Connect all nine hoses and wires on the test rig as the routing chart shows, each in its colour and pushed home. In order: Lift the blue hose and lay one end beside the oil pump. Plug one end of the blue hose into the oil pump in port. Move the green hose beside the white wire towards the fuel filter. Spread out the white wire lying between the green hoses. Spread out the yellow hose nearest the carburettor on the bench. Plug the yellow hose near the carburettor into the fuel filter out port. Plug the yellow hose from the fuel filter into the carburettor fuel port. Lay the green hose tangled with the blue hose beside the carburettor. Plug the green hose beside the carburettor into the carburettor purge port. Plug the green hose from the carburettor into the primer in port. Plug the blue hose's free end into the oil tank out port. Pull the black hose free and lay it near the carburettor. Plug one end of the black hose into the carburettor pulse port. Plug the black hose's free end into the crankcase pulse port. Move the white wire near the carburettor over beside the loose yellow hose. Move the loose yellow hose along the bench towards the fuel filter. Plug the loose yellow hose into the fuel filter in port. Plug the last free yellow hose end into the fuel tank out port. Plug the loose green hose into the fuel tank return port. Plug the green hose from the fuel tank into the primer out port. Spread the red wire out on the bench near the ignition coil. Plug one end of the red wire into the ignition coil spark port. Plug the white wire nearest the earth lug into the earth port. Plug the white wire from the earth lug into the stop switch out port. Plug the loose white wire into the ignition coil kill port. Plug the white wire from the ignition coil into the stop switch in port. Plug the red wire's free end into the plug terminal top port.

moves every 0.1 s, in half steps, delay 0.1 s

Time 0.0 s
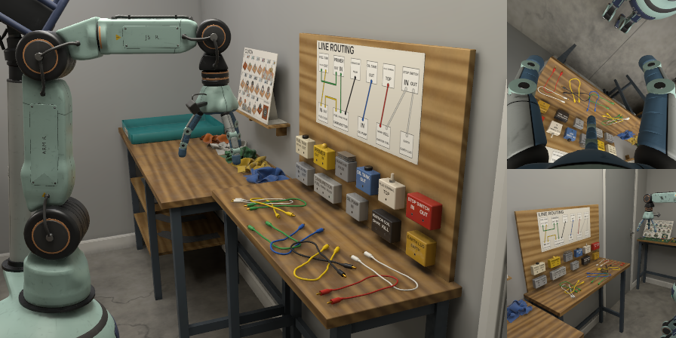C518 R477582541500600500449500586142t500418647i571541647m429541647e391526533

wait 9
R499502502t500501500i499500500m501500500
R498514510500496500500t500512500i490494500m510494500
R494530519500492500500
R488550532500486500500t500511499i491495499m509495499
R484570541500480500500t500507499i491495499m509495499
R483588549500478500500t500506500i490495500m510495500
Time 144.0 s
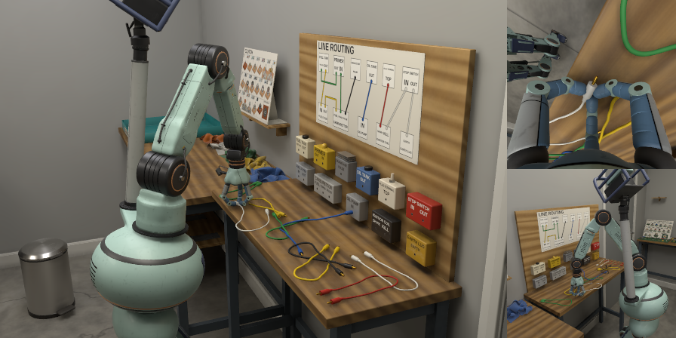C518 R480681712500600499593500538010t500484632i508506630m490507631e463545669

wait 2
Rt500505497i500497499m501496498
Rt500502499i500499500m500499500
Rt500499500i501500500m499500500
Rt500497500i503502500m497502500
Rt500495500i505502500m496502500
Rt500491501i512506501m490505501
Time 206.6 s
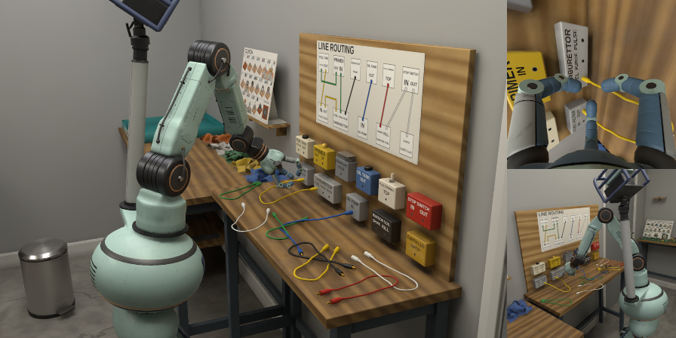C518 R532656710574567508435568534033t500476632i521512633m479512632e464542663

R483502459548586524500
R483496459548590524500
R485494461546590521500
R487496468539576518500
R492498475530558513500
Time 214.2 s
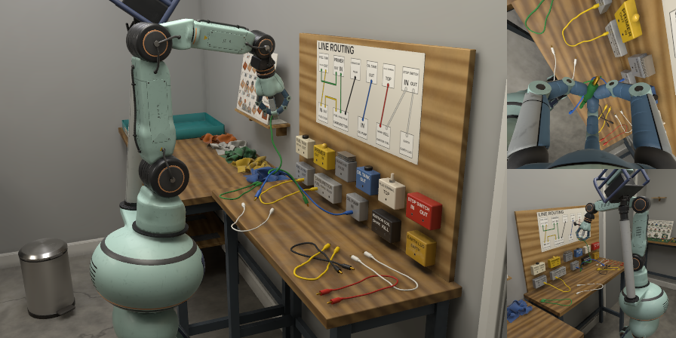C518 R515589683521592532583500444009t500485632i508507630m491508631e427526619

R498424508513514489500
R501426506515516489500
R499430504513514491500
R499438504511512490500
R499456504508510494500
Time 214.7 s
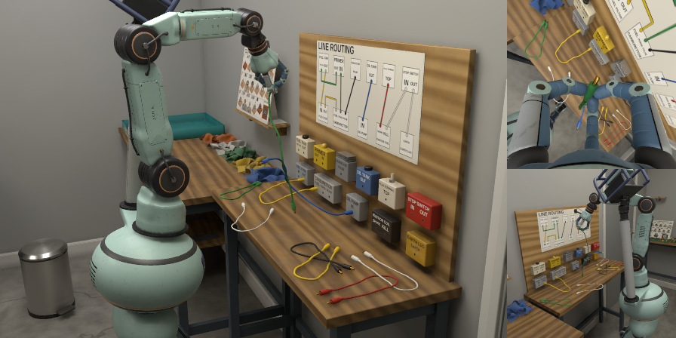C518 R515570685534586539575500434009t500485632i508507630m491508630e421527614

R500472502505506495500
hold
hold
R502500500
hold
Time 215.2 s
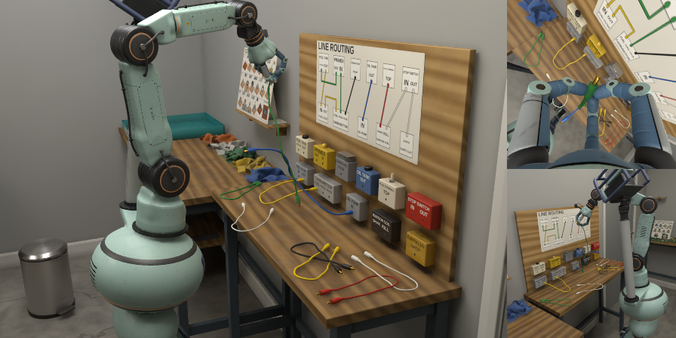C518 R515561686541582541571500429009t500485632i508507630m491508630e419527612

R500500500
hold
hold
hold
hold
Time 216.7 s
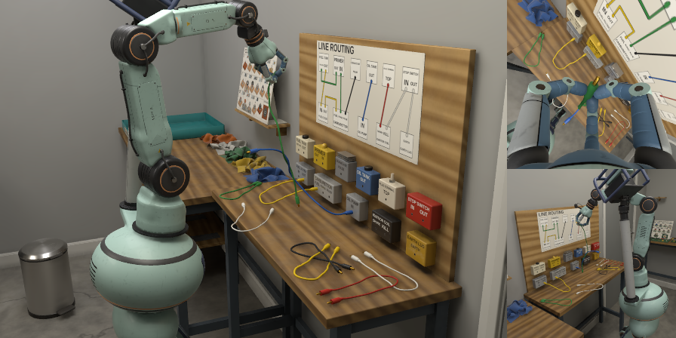C518 R515561686541582541571500429009t500485632i508507630m490507630e419527612

R498496500
R497484497503502497500
R495468497506502493500
R493456496508504492500
R491448496511504490500
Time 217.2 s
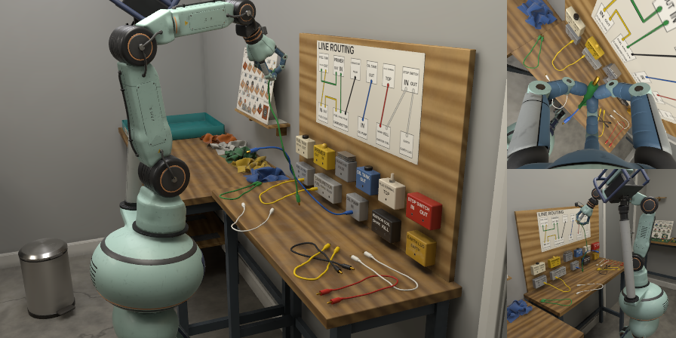C518 R515557685543580542570500429009t500485632i508507630m490507630e418528611

R491446496511504488500
R491446496511504488500
R488446497511504490500
R488446497509506490500
R490444498509506488500
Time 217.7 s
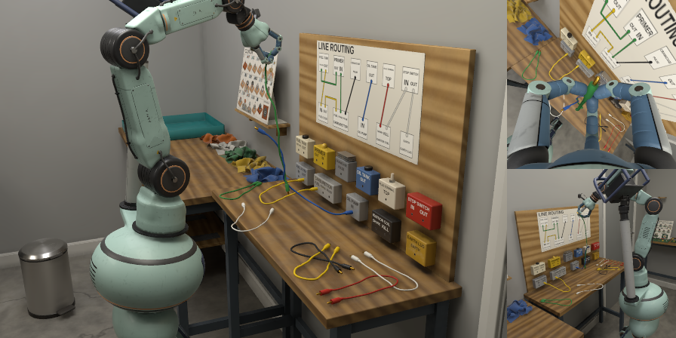C518 R512543685552571548567500426009t500485632i508507630m490507630e414529606

R492446500509504488500
R490448498509504490500
R490448498511504490500
R492448498511504490500
R492446498509504490500
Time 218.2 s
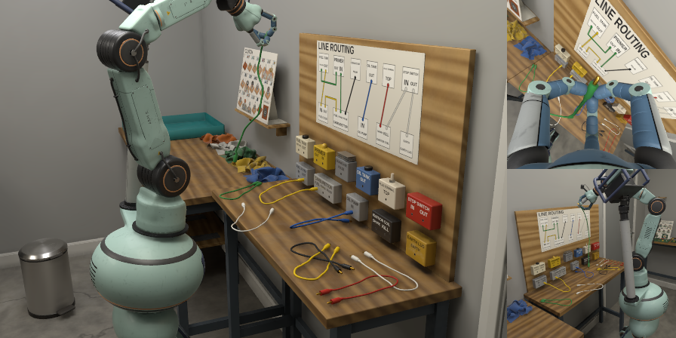C518 R510529684561562550564500423009t500485632i508507630m490507630e413530601

R492446498507504489500
R494444499507504487500
R493444496509506490500i498493498
R491446494509506490500
R491446494509504490500
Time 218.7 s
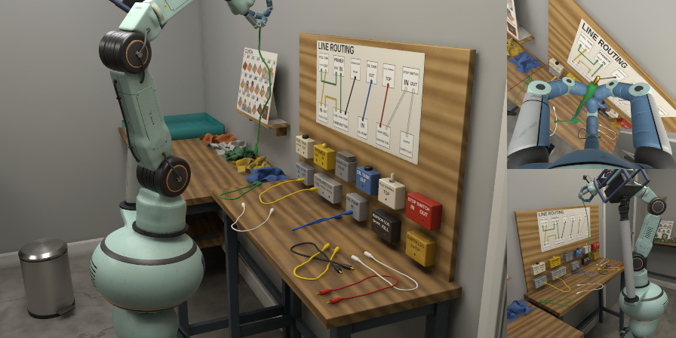C518 R508512683569550552560500420009t500485632i508507630m490507630e417530597

R493450496507504489500
R494460501506504491500
R496474501503502495500
R498486500
R498496500500500498500
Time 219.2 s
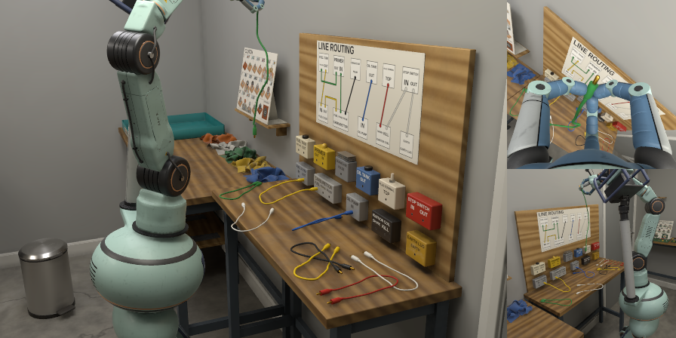C518 R506500683574541552558500418009t500485632i508507630m490507630e423531595

hold
hold
hold
hold
hold
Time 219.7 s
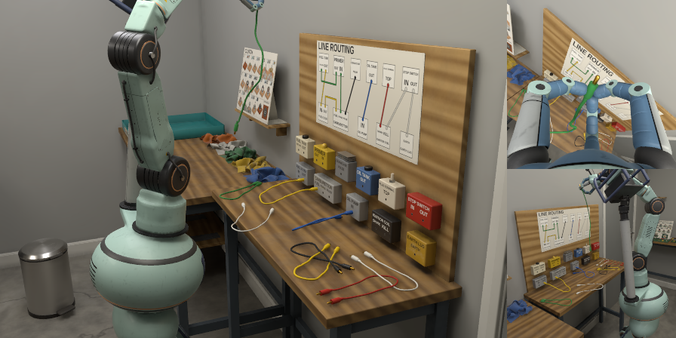C518 R506500683575541553558500418009t500485632i508507630m490507630e423531594

hold
hold
hold
hold
hold
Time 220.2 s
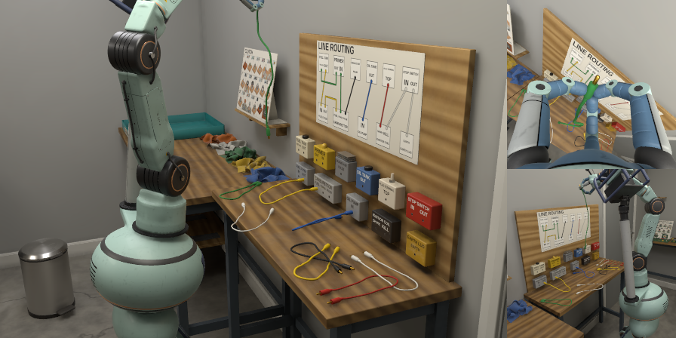C518 R506500683575541553558500418009t500485632i508507630m490507630e423531594

hold
hold
hold
Ri497493496m504493495
hold
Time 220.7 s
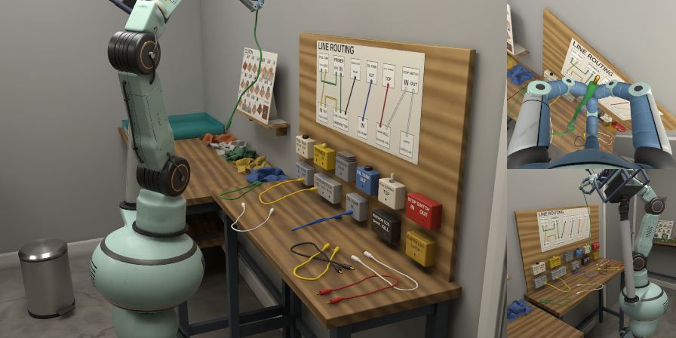C518 R506500683575541553558500418009t500485632i508507630m490507630e423531594

hold
hold
hold
hold
hold
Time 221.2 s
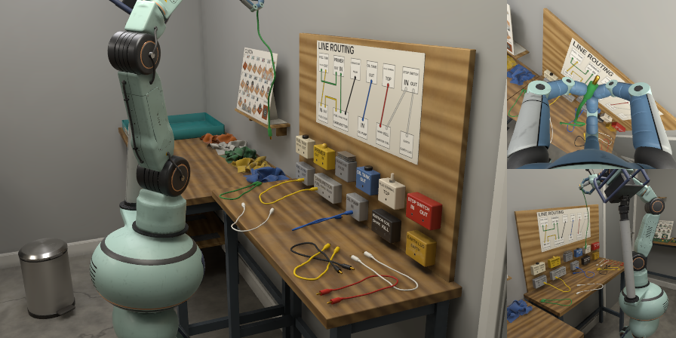C518 R506500683575541553558500418009t500485632i508507630m490507630e423531594

hold
hold
hold
hold
hold
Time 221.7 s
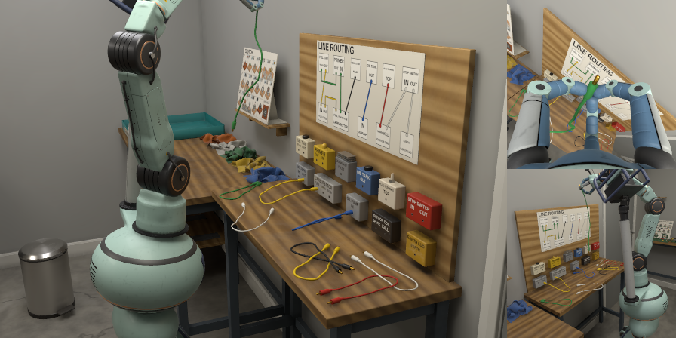C518 R506500683575541553558500418009t500485632i508507630m490507630e423531594

hold
hold
hold
hold
hold
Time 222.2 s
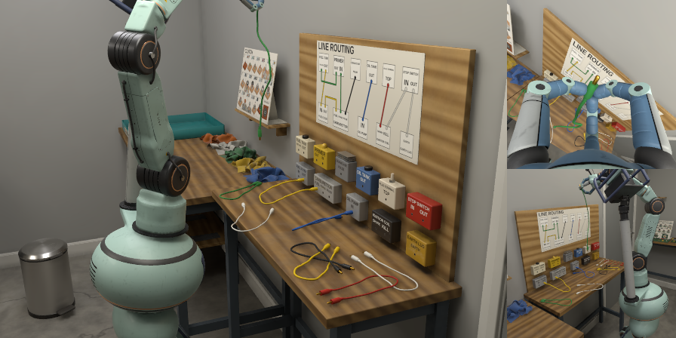C518 R506500683575541553558500418009t500485632i508507630m490507630e423531594

hold
hold
Rt500509494m504493496
hold
hold
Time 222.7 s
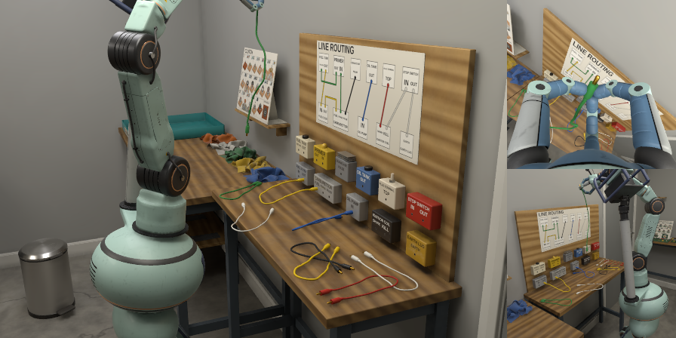C518 R506500683575541553558500418009t500485632i508507630m490507630e423531594

hold
hold
hold
hold
hold
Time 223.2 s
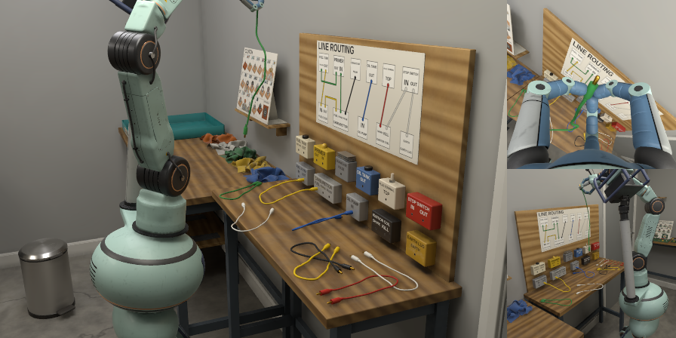C518 R506500683575541553558500418009t500485632i508507630m490507630e423531594

hold
hold
hold
hold
hold
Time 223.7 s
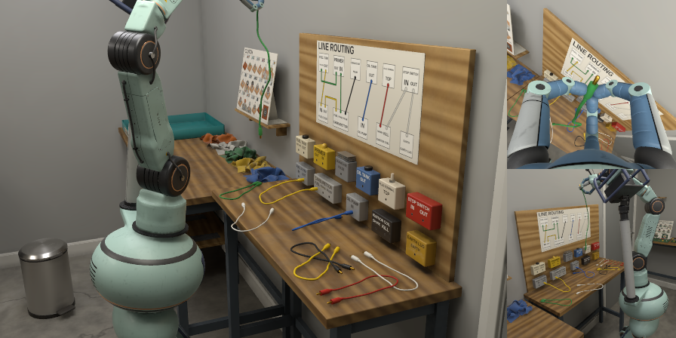C518 R506500683575541553558500418009t500485632i508507630m490507630e423531594

hold
hold
hold
hold
hold
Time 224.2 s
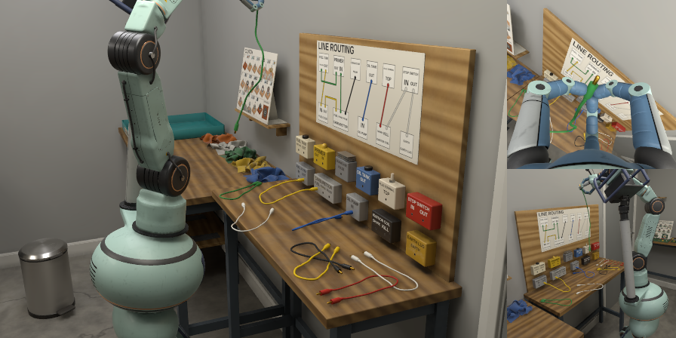C518 R506500683575541553558500418009t500485632i508507630m490507630e423531594

hold
hold
hold
hold
hold
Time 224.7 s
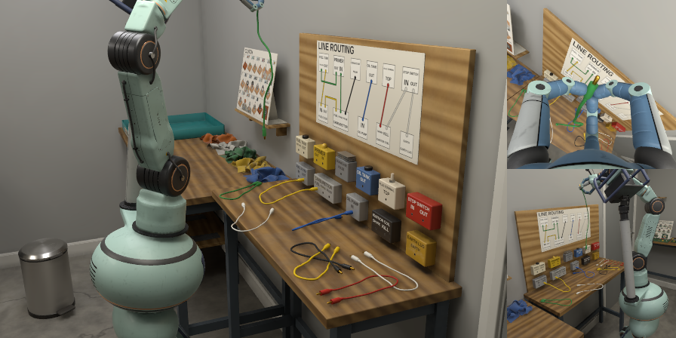C518 R506500683575541553558500418009t500485632i508507630m490507630e423531594

hold
hold
hold
hold
hold
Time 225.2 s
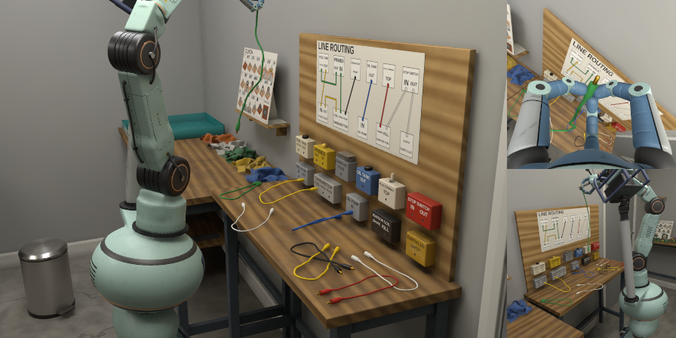C518 R506500683575541553558500418009t500485632i508507630m490507630e423531594

hold
hold
hold
hold
Ri498493497m503493497
